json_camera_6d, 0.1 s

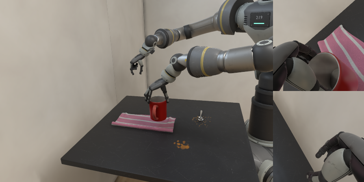R 1 -108 1261, 7 94 33, -99 10 -7, 19, tips 13 18 105, 13 61 105, 5 36 62, -8 34 55, -18 33 51. L 94 42 953, 7 94 33, 96 3 -28, 73, tips 13 6 105, 18 -80 106, 3 -79 105, -11 -74 102, -23 -73 92. Camera 505, -6 -94 -33
{"right": {"position": [0.001, -0.108, 1.261], "rotation": [0.096, 0.326, -0.940, -0.993, 0.095, -0.069], "gripper": 0.019, "thumb": [0.013, 0.018, 0.105], "index": [0.013, 0.061, 0.105], "middle": [0.005, 0.036, 0.062], "ring": [-0.008, 0.034, 0.055], "little": [-0.018, 0.033, 0.051]}, "left": {"position": [0.094, 0.042, 0.953], "rotation": [0.268, -0.339, 0.902, 0.961, 0.028, -0.275], "gripper": 0.073, "thumb": [0.013, 0.006, 0.105], "index": [0.018, -0.080, 0.106], "middle": [0.003, -0.079, 0.105], "ring": [-0.011, -0.074, 0.102], "little": [-0.023, -0.073, 0.092]}}

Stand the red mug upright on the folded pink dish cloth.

{"right": {"position": [0.001, -0.109, 1.261], "rotation": [0.096, 0.326, -0.941, -0.993, 0.095, -0.069], "gripper": 0.019, "thumb": [0.013, 0.017, 0.105], "index": [0.013, 0.061, 0.105], "middle": [0.005, 0.037, 0.062], "ring": [-0.008, 0.034, 0.055], "little": [-0.018, 0.033, 0.051]}, "left": {"position": [0.064, 0.037, 0.984], "rotation": [0.268, -0.346, 0.899, 0.961, 0.031, -0.275], "gripper": 0.058, "thumb": [0.013, -0.028, 0.106], "index": [0.017, -0.063, 0.106], "middle": [0.004, -0.062, 0.103], "ring": [-0.011, -0.071, 0.102], "little": [-0.023, -0.075, 0.092]}}
